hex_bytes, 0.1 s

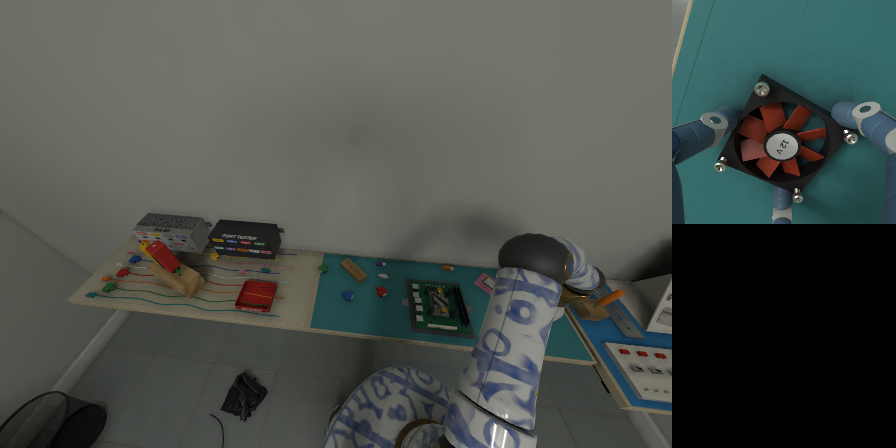R 609 737 296, 0 100 0, 13 0 99, 84, tips 0 -48 146, 46 24 146, -45 24 147. Base. Head 25 45. Camera 753, 0 71 71, 100 0 0

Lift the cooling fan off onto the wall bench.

8008008008008008005E68007D38028198168017E6815801800800800800800
